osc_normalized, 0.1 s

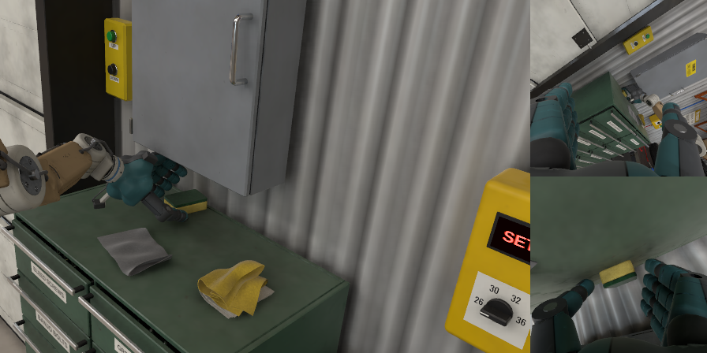R 706 -544 44, 49 -67 -56, 87 35 36, 90, tips 0 -59 180, 43 57 184, 14 57 184, -14 57 184, -43 57 184. L 648 133 99, 42 -91 -3, -44 -24 87, 156, tips 0 96 180, 43 -93 184, 14 -93 184, -14 -93 184, -43 -93 184. Camera -474 -667 634, 91 -8 -40, -4 -99 9

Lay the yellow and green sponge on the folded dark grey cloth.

[0.013, -0.023, -0.001, 0.000, 0.000, 0.000, -0.13, 0.000, 0.000, 0.000, 0.000, 0.000, 0.000, 0.000, 0.000, 0.000, 0.000, 0.000, 0.000, 0.000, 0.000, 0.000, -0.004, 0.006, 0.001, 0.000, 0.000, 0.000, -1.00, 0.000, 0.000, 0.000, 0.000, 0.000, 0.000, 0.000, 0.000, 0.000, 0.000, 0.000, 0.000, 0.000, 0.000, 0.000]
